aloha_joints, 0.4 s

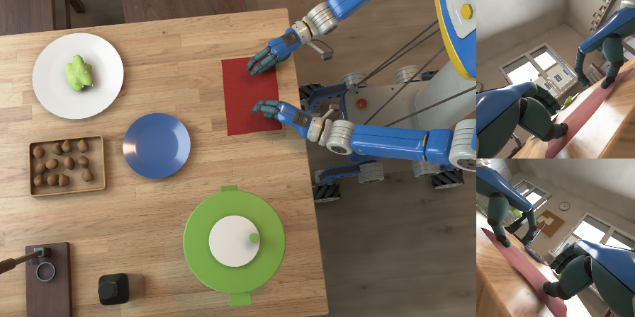R joints -5 9 -27 69 2 27 4, 504 -60 779, 69 32 -64, 58 28 76, 29, tips 15 26 124, 21 70 126, 4 70 125. L joints -5 8 -26 68 -1 27 6, 505 60 778, 69 -32 -64, -58 27 -77, 29, tips 15 -26 124, 21 -70 125, 4 -70 125. Torso joints 749. Base. Camera 618 473 2160, -2 -21 -98, -99 11 0
[-0.088, 0.148, -0.449, 1.192, -0.014, 0.471, 0.108, 0.30, 0.015, -0.026, 0.124, 0.021, -0.070, 0.125, 0.004, -0.070, 0.125, -0.087, 0.159, -0.466, 1.200, 0.032, 0.464, 0.071, 0.30, 0.015, 0.026, 0.124, 0.021, 0.070, 0.126, 0.004, 0.070, 0.125, 0.749, 0.000, 0.000, 0.000]

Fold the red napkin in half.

[-0.221, 0.166, -0.468, 1.303, -0.029, 0.482, 0.081, 0.40, 0.015, -0.017, 0.125, 0.021, -0.069, 0.126, 0.004, -0.070, 0.125, -0.217, 0.176, -0.484, 1.306, 0.017, 0.478, 0.041, 0.39, 0.016, 0.017, 0.126, 0.021, 0.069, 0.126, 0.004, 0.070, 0.125, 0.748, 0.000, 0.000, 0.000]
